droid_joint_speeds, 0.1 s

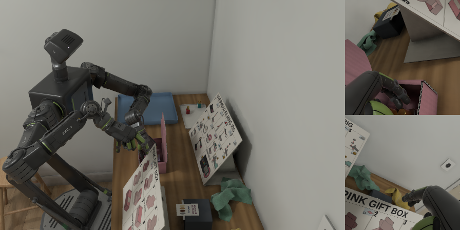R joints 104 75 -72 124 73 -82 49, 453 -299 332, 21 0 -98, 98 0 21, 96, tips 15 -12 123, 23 106 124, 6 106 125, -10 40 66, -21 39 60. L joints 62 22 -79 112 35 -77 55, 427 -41 53, 0 0 -100, -84 54 0, 24, tips 15 -27 124, 24 -66 125, 7 -67 126, -10 -40 62, -21 -40 57. Torso joints 372. Base. Camera 784 -1213 1142, -16 81 -56, 98 21 3

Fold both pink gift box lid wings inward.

[0.00, 0.00, 0.00, 0.00, 0.00, 0.00, 0.00, 0.00, 0.000, 0.000, 0.000, 0.000, 0.000, 0.000, 0.000, 0.000, 0.000, 0.000, 0.000, 0.000, 0.000, 0.000, 0.000, 0.05, -0.01, 0.05, 0.04, 0.07, -0.07, 0.00, 0.75, 0.000, 0.000, 0.000, 0.000, 0.000, 0.000, 0.000, 0.000, 0.000, 0.000, 0.001, 0.016, 0.000, 0.000, 0.000, 0.000, 0.000, 0.000, 0.00]
